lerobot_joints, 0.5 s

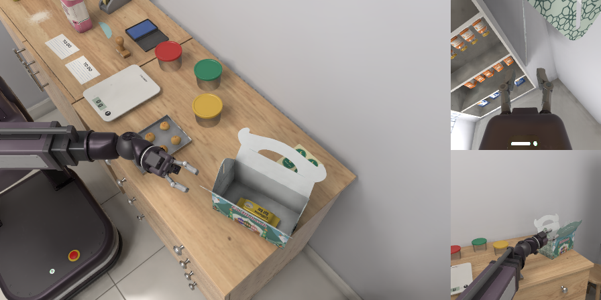R joints -50 18 22 -104 -36 -57, 572 446 1011, 96 25 14, -28 88 37, 35. Torso joints 484. Camera 909 264 1744, -40 35 -85, 65 76 1
{"j1.pos": -49.9, "j2.pos": 17.9, "j3.pos": 22.0, "j4.pos": -103.6, "j5.pos": -36.2, "j6.pos": -56.8, "grip.pos": 51, "t1.pos": 484.2}

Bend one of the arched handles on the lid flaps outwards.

{"j1.pos": -48.8, "j2.pos": 26.0, "j3.pos": 29.9, "j4.pos": -103.9, "j5.pos": -35.2, "j6.pos": -56.4, "grip.pos": 51, "t1.pos": 484.4}
